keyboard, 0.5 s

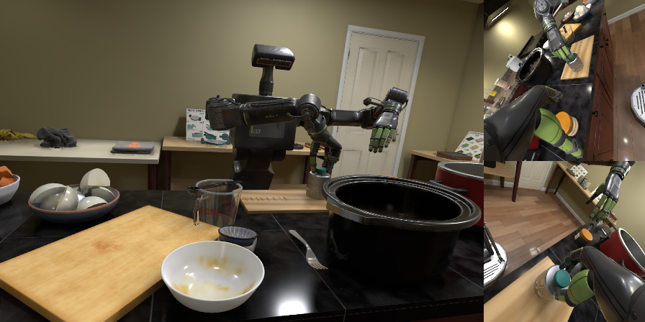R 277 216 941, -1 100 1, 85 0 53, 36, tips 15 21 124, 24 71 125, 6 72 125, -10 41 66, -21 39 59. L 531 154 1111, 0 100 0, 61 0 79, 96, tips 15 12 123, 21 -106 124, 4 -106 125, -13 -107 122, -28 -104 102. Base. Camera 325, 2 22 98, 100 -8 0

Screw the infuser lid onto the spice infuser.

R> f6 x21 thumb 2 21 -6 index -1 -10 -3 middle -1 -10 -4 ring 0 0 -2 little 1 0 -2
